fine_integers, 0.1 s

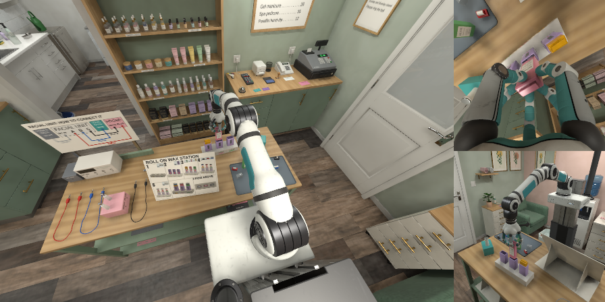R 774 38 253, -3 0 -100, 100 5 -3, 24, tips 0 -20 143, 29 -9 146, 12 17 143, -12 17 143, -28 -8 146. Base. Head -14 53. Camera 17 169 1003, 58 -15 -80, -25 -97 0
77375,3765,25253,-21515,-22574,305,2425,0,-1976,14267,2862,-880,14636,1161,1664,14272,-1162,1668,14296,-2794,-841,14641,0,0,0,-2490,9202

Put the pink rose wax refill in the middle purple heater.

77471,3686,24929,-21440,-22491,412,957,0,-1762,14167,1095,-357,13842,961,1064,14072,-949,989,13991,-1089,-263,13841,-21,16,-2,-2497,9202
